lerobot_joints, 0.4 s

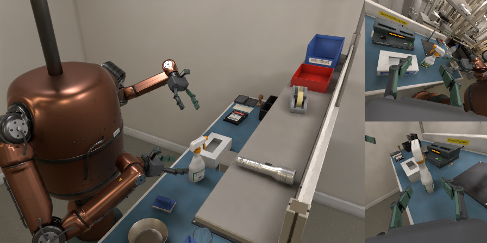R joints 22 15 -50 115 -150 50 -2, 370 225 1019, 35 82 -45, 92 -39 0, 89. L joints -35 33 59 112 -70 86 -42, 262 514 1152, 74 -49 -47, -38 -87 30, 88. Torso joints 532. Camera 917 -644 1864, -44 73 -52, 86 51 -1
{"right_j1.pos": 22.2, "right_j2.pos": 15.0, "right_j3.pos": -49.7, "right_j4.pos": 115.0, "right_j5.pos": -149.7, "right_j6.pos": 50.4, "right_j7.pos": -1.7, "right_grip.pos": 65, "left_j1.pos": -34.9, "left_j2.pos": 32.9, "left_j3.pos": 59.1, "left_j4.pos": 111.5, "left_j5.pos": -70.4, "left_j6.pos": 85.8, "left_j7.pos": -42.3, "left_grip.pos": 64, "t1.pos": 531.9}

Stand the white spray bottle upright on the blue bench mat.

{"right_j1.pos": 22.7, "right_j2.pos": 15.0, "right_j3.pos": -49.2, "right_j4.pos": 116.2, "right_j5.pos": -149.4, "right_j6.pos": 53.1, "right_j7.pos": -1.0, "right_grip.pos": 65, "left_j1.pos": -34.9, "left_j2.pos": 32.9, "left_j3.pos": 59.1, "left_j4.pos": 111.6, "left_j5.pos": -70.4, "left_j6.pos": 85.8, "left_j7.pos": -42.3, "left_grip.pos": 64, "t1.pos": 531.8}
